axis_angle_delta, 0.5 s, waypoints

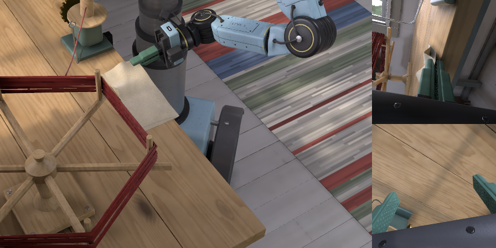R 398 -361 230, 0 0 -100, 0 -100 0, 110. L 236 -6 11, 66 -73 -20, -15 12 -98, 2. Camera 1360 322 1067, -66 -11 -74, -21 98 4

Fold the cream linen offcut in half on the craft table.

right position: 0.0 0.0 0.0
left position: 2.2 2.0 6.8; rotation: -0.75 0.65 0.15 43.7; gripper: 0.0
